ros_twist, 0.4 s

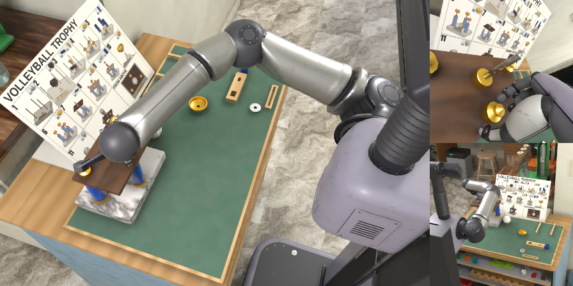R 546 20 177, 0 -1 -100, 55 -83 0, 26, tips 13 13 104, 13 65 105, 5 37 62, -8 34 55. Base. Camera 207 372 866, 19 -53 -83, -94 -33 -1

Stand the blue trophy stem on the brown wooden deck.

twist: {linear: {x: 0.000, y: 0.000, z: 0.014}, angular: {x: 0.00, y: 0.00, z: 0.00}}
gripper: {position: 0.026}
thumb: {thumb_x: 0.000, thumb_y: 0.000, thumb_z: 0.000}
index: {index_x: 0.000, index_y: 0.000, index_z: 0.000}
middle: {middle_x: 0.000, middle_y: -0.001, middle_z: 0.003}
ring: {ring_x: 0.000, ring_y: 0.000, ring_z: 0.000}
cmd_vel: {linear: {x: 0.000, y: 0.000}, angular: {z: 0.000}}
